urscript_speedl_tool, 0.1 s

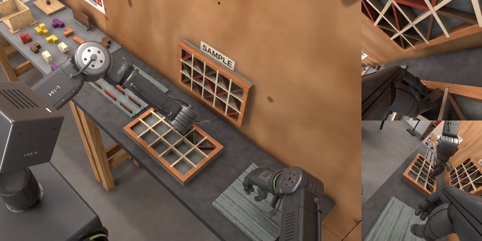R 200 865 451, 0 100 0, -57 0 82, 14, tips 13 26 104, 20 53 105, 5 53 105, -9 33 55, -17 33 50. L 12 957 757, 0 100 6, 8 6 -99, 1, tips 13 -31 104, 21 -45 105, 5 -46 105, -9 -36 47, -18 -35 43. Base. Camera 995, 0 78 63, 100 0 0

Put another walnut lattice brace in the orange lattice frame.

speedl(in_tool([0.000, 0.000, 0.000, 0.00, 0.00, 0.00]), a=5) # right
rq_move(210) # right
set_thumb([0.000, 0.000, 0.000]) # right
set_index([0.000, 0.000, 0.000]) # right
set_middle([0.000, 0.000, 0.000]) # right
set_ring([0.000, 0.000, 0.000]) # right
set_little([0.000, 0.000, 0.000]) # right
speedl(in_tool([0.001, 0.008, 0.000, -0.01, 0.01, 0.17]), a=5) # left
rq_move(255) # left
set_thumb([0.000, 0.000, 0.000]) # left
set_index([0.000, 0.000, 0.000]) # left
set_middle([0.000, 0.000, 0.000]) # left
set_ring([0.000, 0.000, 0.000]) # left
set_little([0.000, 0.000, 0.000]) # left
set_base([0.000, 0.000, 0.00])
